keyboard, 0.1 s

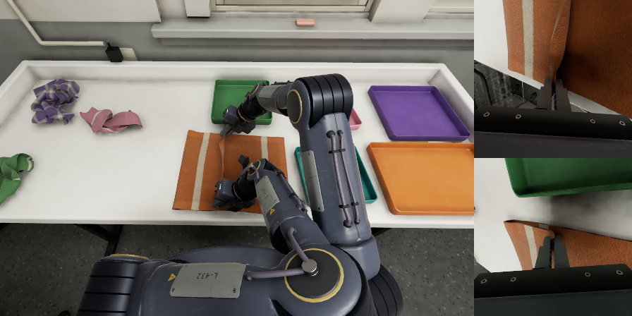R -47 651 546, -58 82 3, 82 58 -3, 4. L -59 650 264, -58 82 2, 82 58 -3, 4. Base. Head 0 56. Camera 679, 0 83 56, 100 0 0

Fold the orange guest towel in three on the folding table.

R> d1 j1 x2 L> j1 x2
